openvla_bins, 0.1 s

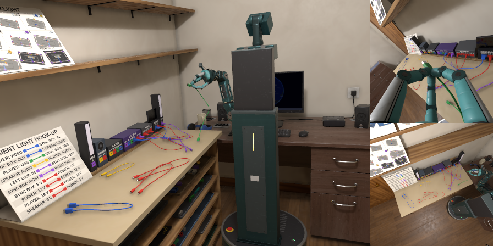R 50 -243 1946, -83 48 -28, 13 66 74, 1, tips 0 -9 151, 7 4 149, -7 4 149. Base. Camera 1426, -9 -96 -25

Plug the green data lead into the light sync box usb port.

119 109 126 119 123 133 0 128 128 128 128 128 128 128 128 128 128 128 128
